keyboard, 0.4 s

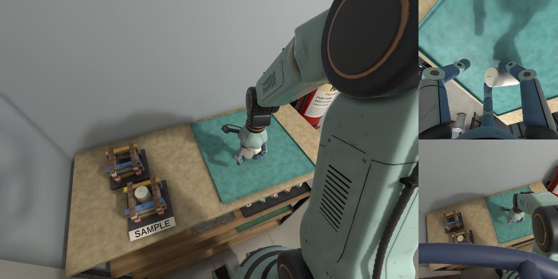R 140 567 392, 0 100 0, 69 0 72, 53, tips 0 -45 147, 27 14 149, -25 13 149. Base. Head -22 51. Camera 1533, 0 77 63, 100 0 0

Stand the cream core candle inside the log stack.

> d27 r20 w28 x4
